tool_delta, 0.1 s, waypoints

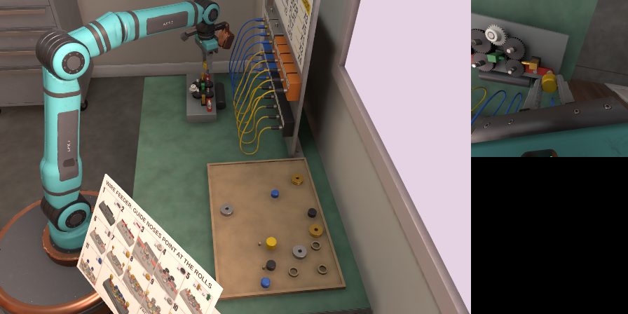R -97 916 1432, 0 100 0, -49 0 87, 29. Base. Camera 1018, 1 71 70, 100 -2 0

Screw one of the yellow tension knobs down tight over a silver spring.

R500499500500500543471 B500500500
